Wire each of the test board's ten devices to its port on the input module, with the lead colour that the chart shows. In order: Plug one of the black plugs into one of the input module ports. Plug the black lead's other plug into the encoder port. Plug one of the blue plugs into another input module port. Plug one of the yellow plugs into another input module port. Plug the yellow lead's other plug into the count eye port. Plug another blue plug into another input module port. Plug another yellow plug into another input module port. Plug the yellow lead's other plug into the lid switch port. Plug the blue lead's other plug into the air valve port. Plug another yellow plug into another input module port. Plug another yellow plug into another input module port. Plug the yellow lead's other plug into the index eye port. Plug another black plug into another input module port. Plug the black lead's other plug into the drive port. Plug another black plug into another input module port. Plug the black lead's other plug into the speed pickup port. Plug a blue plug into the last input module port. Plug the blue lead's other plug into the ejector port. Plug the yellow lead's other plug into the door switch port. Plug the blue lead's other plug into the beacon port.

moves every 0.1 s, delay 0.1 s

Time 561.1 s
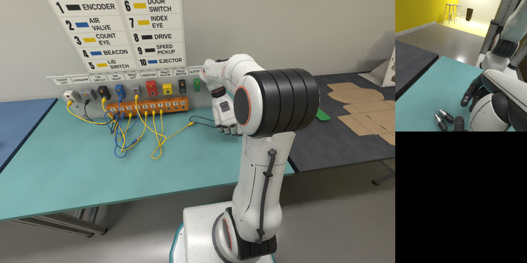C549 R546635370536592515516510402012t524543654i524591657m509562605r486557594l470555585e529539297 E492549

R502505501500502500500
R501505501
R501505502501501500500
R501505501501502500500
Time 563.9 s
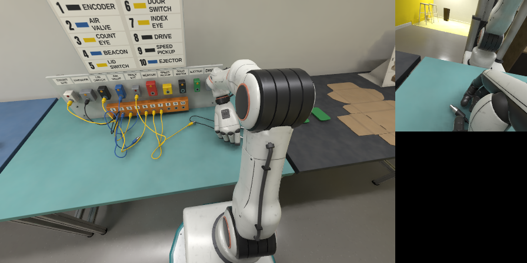C549 R548643361538592502493505400012t524543654i524591657m509562605r486557594l470555585e531541300 E492549

R501500494499503500500
R501499494498503500500
R502499494498503500500
R502500494499503500500
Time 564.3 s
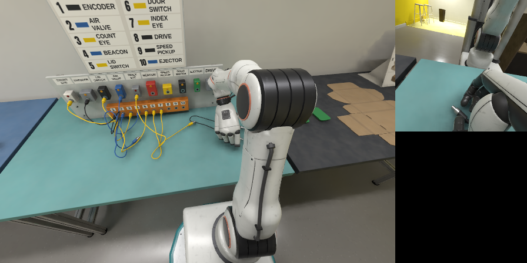C549 R548643358538592498489503401012t524543654i524591657m509562605r486557594l470555585e531541300 E492549

R502500494499503500500
R502500495499502501500
R502500496499502501500
R501499497499501500500
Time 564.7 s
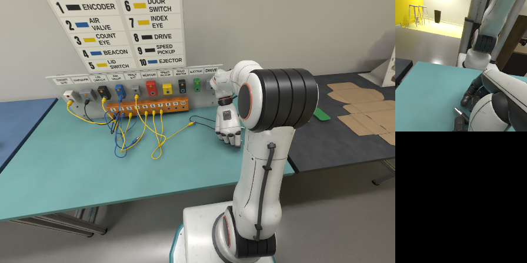C549 R549643356537593495485501401012t524543654i524591657m509562605r486557594l470555585e532541300 E492549

hold
hold
hold
hold
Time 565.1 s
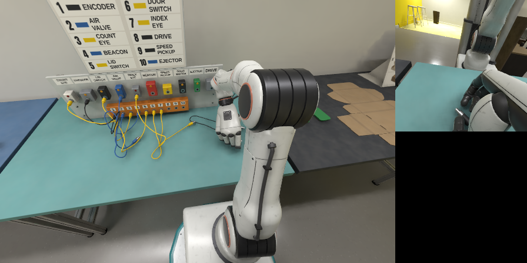C549 R549643356538593494484500401012t524543654i524591657m509562605r486557594l470555585e532541300 E492549

hold
hold
hold
R499499500500503500500
R498498501500507500500
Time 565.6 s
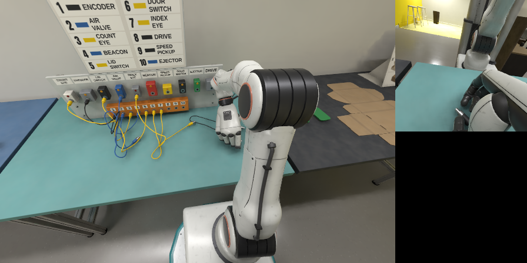C549 R549643356538592494484500401012t524543654i524591657m509562605r486557594l470555585e532541301 E492549

R497499502500510500500
R496500503501512500500
R495500503500512500500
R495499503500512501500
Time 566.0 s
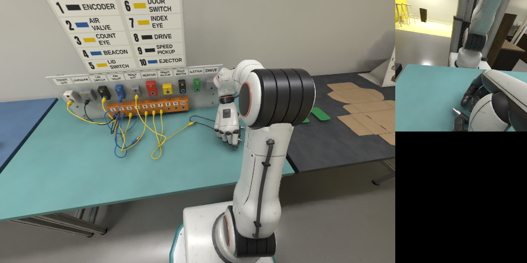C549 R548643357537592489470501405012t524543654i524591657m509562605r486557594l470555585e533542303 E492549

R496499503501513501500
R496499503501512500500
R496499502500509500500
R497499501500507500500
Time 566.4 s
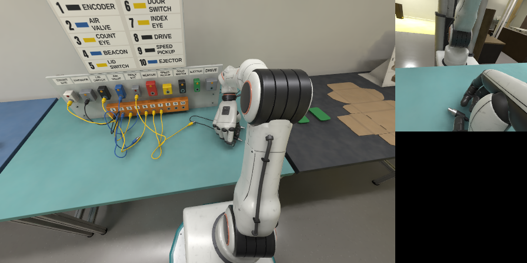C549 R545643358534592482451501413012t524543654i524591657m509562605r486557594l470555585e535544307 E492549

hold
hold
hold
hold
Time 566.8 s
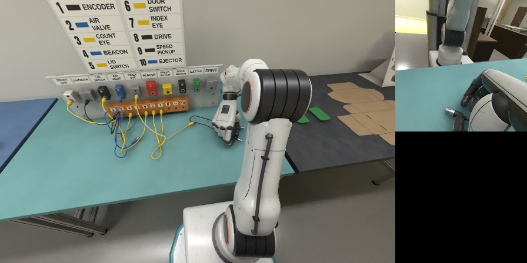C549 R544643358533592480447501415012t524543654i524591657m509562605r486557594l470555585e535544307 E492549

hold
hold
R501500499501500501500
R502501499
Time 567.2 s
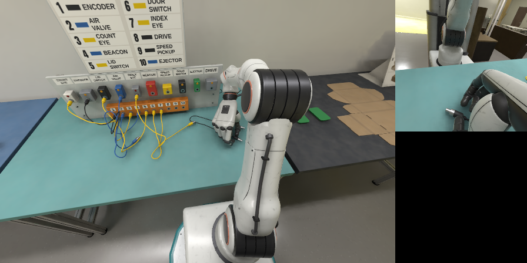C549 R544643358533592481447501415012t524543654i524591657m509562605r486557594l470555585e535544307 E492549

R502502499
R501502499
R501502499
R500502499
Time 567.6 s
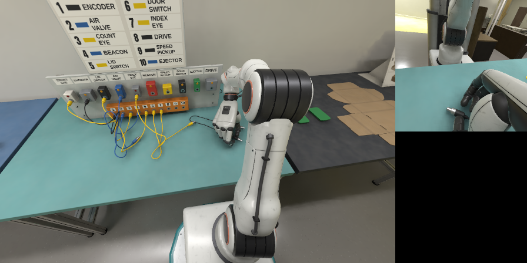C549 R545644358532593481447501415012t524543654i524591656m509562605r486557594l470555585e536544307 E492549

R500499499
Rt500500501
hold
hold
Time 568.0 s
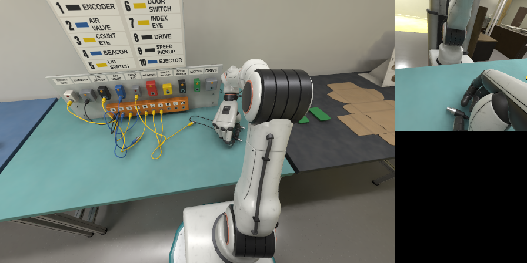C549 R545644358532593481447501415012t524543654i524591656m509562605r486557594l470555585e536544307 E492549

Ri500499500
hold
hold
hold
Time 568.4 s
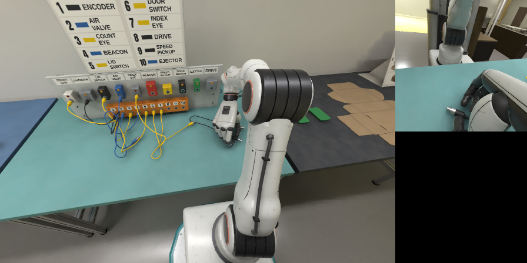C549 R545644358532593481447501415012t525543655i525591657m509562605r486557594l470555585e536544307 E492549

Rt500502500i501497500
R501500499t500505500i501495500
hold
Ri500495500
R500500500t500502500i500495500
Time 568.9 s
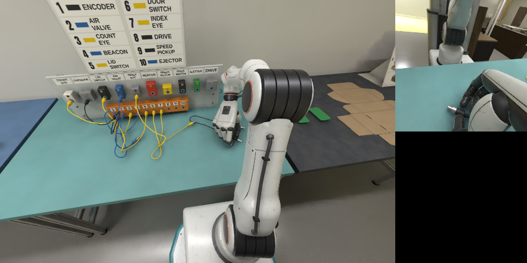C549 R545644358532593481447501415005t525547655i526586657m509562605r486557594l470555585e536544307 E492549

Ri500495500
R500501499t499503500i500495500
Rt499499500i500499500
R501500499t500502498i501497498m500500499r500500499l500500499
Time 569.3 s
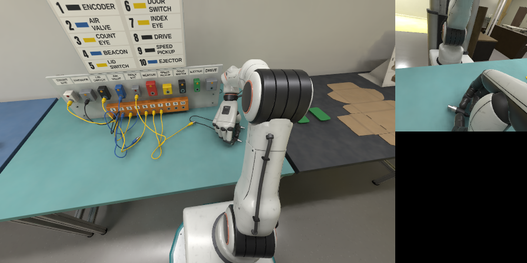C549 R545644358532593481447501415001t525549655i526581657m509562605r486557594l470555585e536544307 E492549

Rt500506497i501494497m500500496r500500496l500500496
Rt501509496i502491495m500500495l501500496
Rt501505498i501495498m500500495r500500496l501501496
R500500499t500504499i500497499m500500495r500500496l501501496
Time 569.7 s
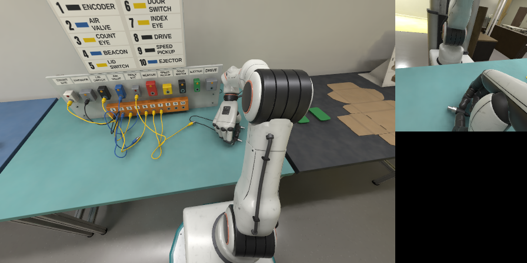C549 R545644358532593481447501415000t525550654i526580656m509562601r486557590l470555581e536544307 E492549

Rm500500496r500500496
R500501499m500500496r500501496l500501497
Ri501496498m500500496r499501496l500501497
R500500499t501506498i501495497m500500496r499501496l500501497
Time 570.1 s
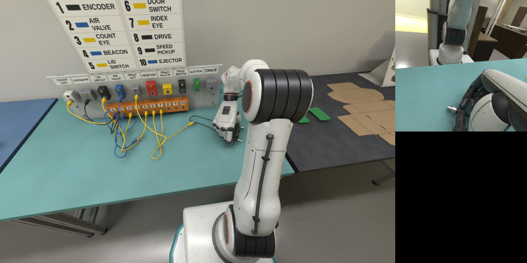C549 R545644358532593481447501415000t525550654i526580656m509562595r486558585l470557577e536544307 E492549

Ri501494497m500500496r499501496l500501497
Rt501508497i501493497m500501497
Rt501507498i501494498m500501497r500502498l500501498
Rt501507497i501493497m500502498r500502498l500501499
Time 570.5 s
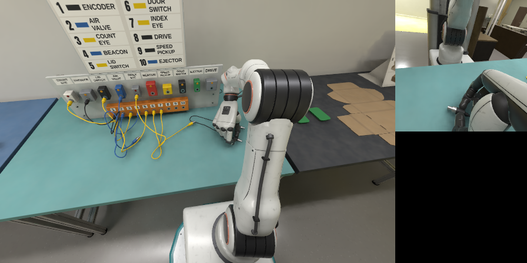C549 R545644358532593481447501415000t525550654i526580656m509562591r486558581l470558574e536544307 E492549

Rt501508497i501492496l500501499
Rt501509497r500502499
Ri501491496
hold
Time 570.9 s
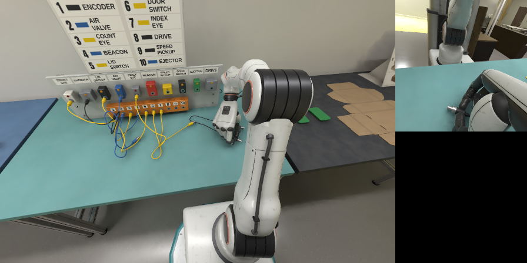C549 R545644358532593481447501415000t525550654i526580656m509564589r486561580l469559572e536544307 E492549

R500501499
hold
R500499499
R501497499
R500494499t501508497i501493497
R495488499500497500500t501505498i501495498r499500499
R489482499501494499500t501504498i501496498
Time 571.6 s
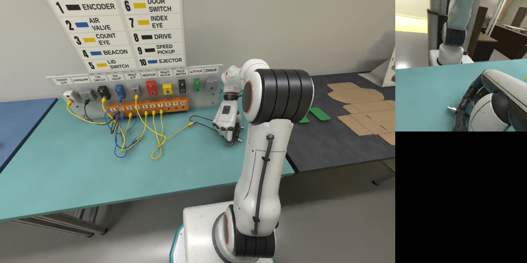C549 R545643358532593481447501415000t525550654i526580657m509564589r486561580l469559572e536544306 E492549

R479478499502490499500
R473477498502486498500
R473480496503484498500t501505498i501495497
R477485494503484499500t501506498i501494497
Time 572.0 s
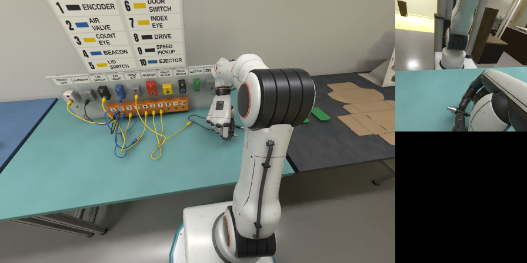C549 R535633358536593491464505407001t525550654i526580657m509564589r485561579l469559572e530540299 E492549

R481488493502484500500t501508497i501493496
R483490493501484500500
R485492493501484500500t501509496i501492496
R486492494502484501500t502510496i502491496
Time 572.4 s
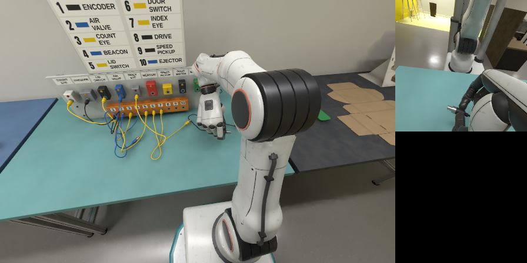C549 R527628356538593504489509401000t525550654i526580656m509564589r485561579l469559572e527537291 E492549

R486491494502484501500
R486491494502484500500
R485491493502484500500
R485490493502485500500
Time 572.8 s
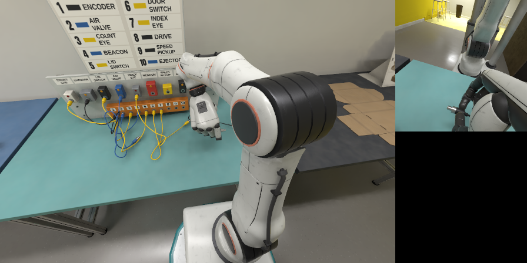C549 R520624355535592516514512402000t525551654i526580657m509564589r485561579l469559572e526535283 E492549

R485490493502485501500
R486490494502484501500
R487490494502484500500
R486491495502485500500
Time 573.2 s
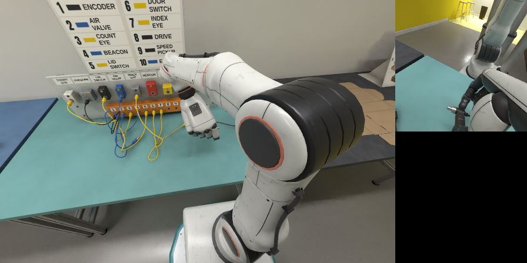C549 R513620352528592527538516409000t525551654i526580657m509564589r485561579l469559572e528534276 E492549

R484493497502484501500
R483495500501484502500
R482499503501484502500
R481502506502484502500
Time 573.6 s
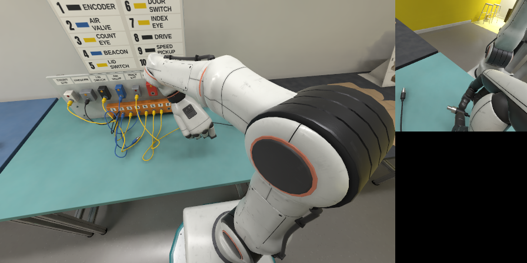C549 R506618352521591535556518419000t525551654i526580657m509564589r485561579l469559572e529533272 E492549

R482503508502484503500
R482502509501484503500
R482501507501484503500
R481501506502483503500t502508497i501492496
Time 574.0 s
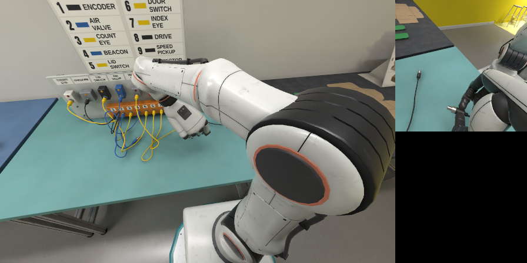C549 R496619356507591541575522438000t525551654i526580657m509564589r485561579l469559572e529533271 E492549

R482501507502483503500t502509496i501491495
R482502508502484503500
R482502508502483503500
R482501508502483503500
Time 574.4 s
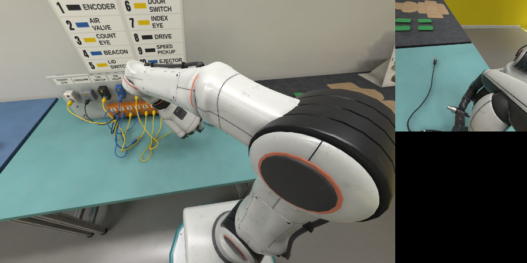C549 R486620360493590543588526460000t526551654i526580656m509564589r485561579l469559572e530533269 E492549

R482503510501484503500
R481507514501484503500
R480513520501484502500
R478517525500484502500
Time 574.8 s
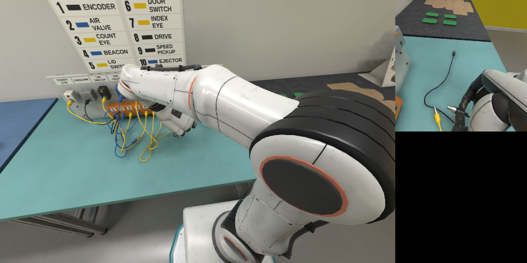C549 R477623365480589541594529483000t526551654i526580656m509564589r485561579l469559572e528533271 E492549

R477520529500485502500
R477520530500485502500
R479519532500487502500
R482515534500489502500
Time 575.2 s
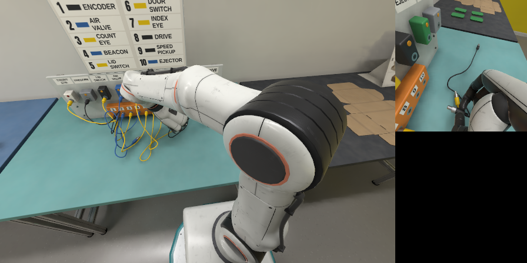C549 R466632377470589534595530504000t526551654i526580656m509564589r485561579l469559572e520536280 E492549

R489507528501493502500
R496500522
R500498514501500501500
R501499509t501508497i501492496
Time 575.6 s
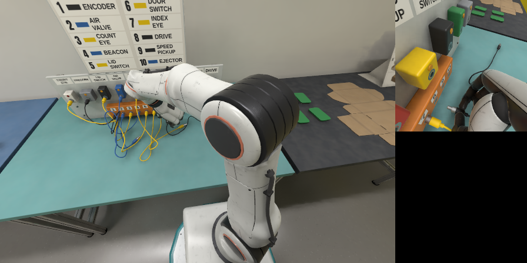C549 R461635389466589531594532512000t526551654i526580656m509564589r485561579l469559572e516538286 E492549

R501498507t501507497i501493497
R501498506t501504498i501496498
R501499504501500500500
R501499502
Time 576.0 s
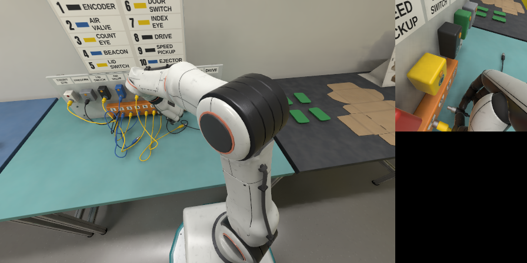C549 R460635392466589531594532512001t526550654i526580657m509564589r485561579l469559572e515538288 E492549

hold
hold
hold
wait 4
R502498500
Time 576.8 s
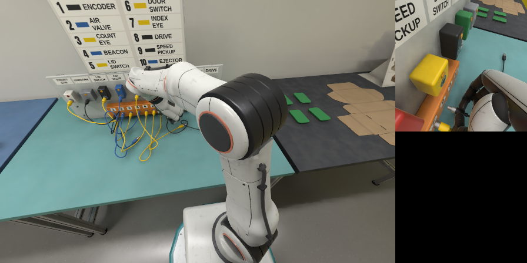C549 R460635392466589532594532512001t526550654i526580657m509564589r485561579l469559572e515538288 E492549

R503498502500499500500
R503498503500498500500
R502499504
R501499503
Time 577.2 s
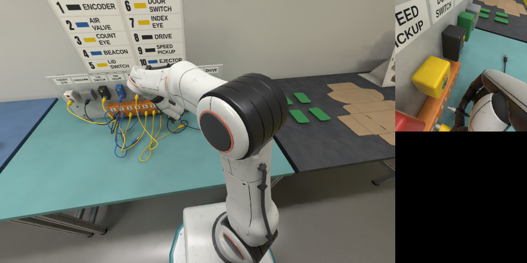C549 R461634393466589531594531514001t526550654i526580657m509564589r485561579l469559572e515538288 E492549

R501499502
hold
R502499500
R501499500
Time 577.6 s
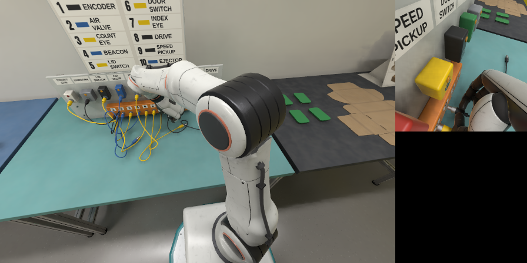C549 R461634394466589531594531514001t526550654i526580657m509564589r485561579l469559572e515539289 E492549

R501499501
R501499501
R501499501
hold
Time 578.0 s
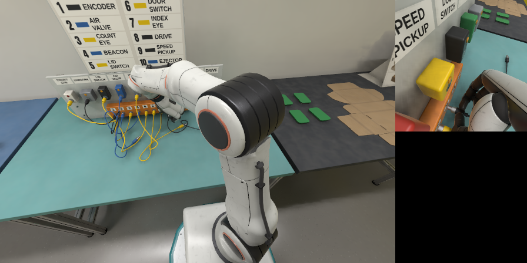C549 R461634395466589531594531514001t526550654i526580657m509564589r485561579l469559572e515539289 E492549

R500499501
hold
R501499499t501506498i501495497
Ri501494497
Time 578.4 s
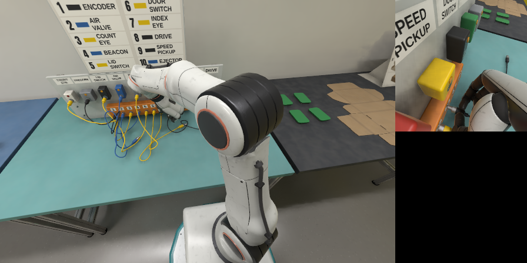C549 R461634395466589531594531514001t526550654i526580656m509564589r485561579l469559572e514539289 E492549

hold
hold
hold
hold
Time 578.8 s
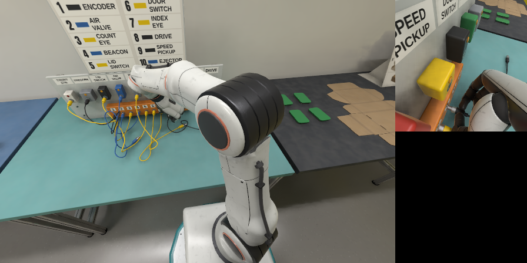C549 R461634395466589531594531514001t526550655i526580656m509564589r485561579l469559572e514539289 E492549

Rt500505498i500496498
hold
hold
hold
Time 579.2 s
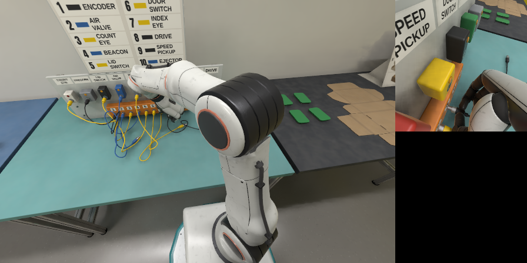C549 R461634395466589531594531514001t525550654i526580656m509564589r485561579l469559572e514539289 E492549

hold
hold
hold
hold
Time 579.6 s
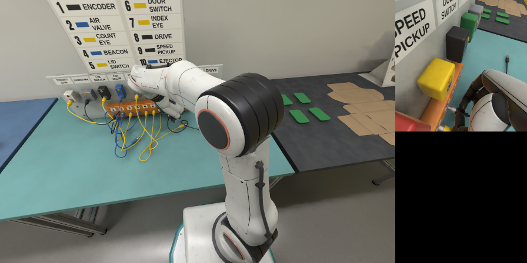C549 R461634395466589531594531514001t525550654i526580656m509564589r485561579l469559572e514539289 E492549

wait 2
R501499500
hold
R501499500
R501499501
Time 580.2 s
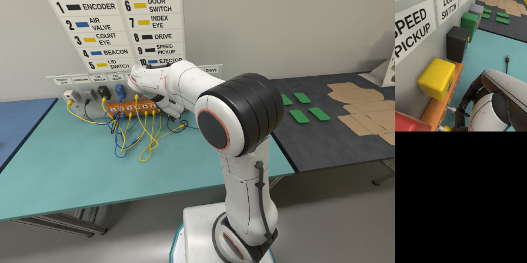C549 R461634395466589531594531514001t525550654i526580656m509564589r485561579l469559572e514539289 E492549

hold
R501500501
hold
R501499501
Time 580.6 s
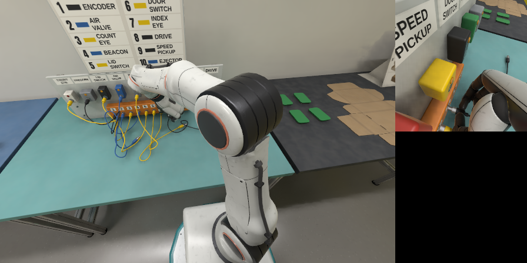C549 R461634396466589531594531514001t525550654i526580656m509564589r485561579l469559572e514539290 E492549

Rt502505498i501495498
Rt502506498i501494498
Rt502507498i501493497
Rt502508497i501492496
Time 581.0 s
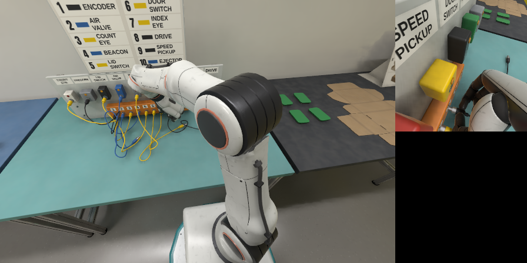C549 R461634396466589531594531514001t525550654i526580657m509564589r485561579l469559572e514539290 E492549

Rt502509497
Rt502512495i502489494
Rt503513494i503487493
R502499501499500500500t503513494
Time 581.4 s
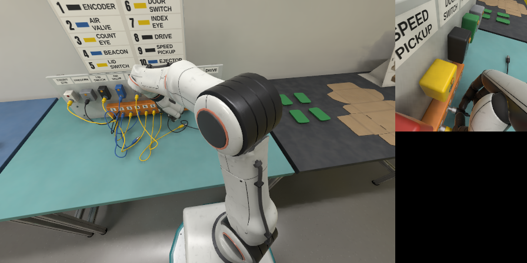C549 R461634396466589531594531514000t525551654i526579656m509564589r485561579l469559572e514539290 E492549

R501499501
hold
R500500502
R499500502
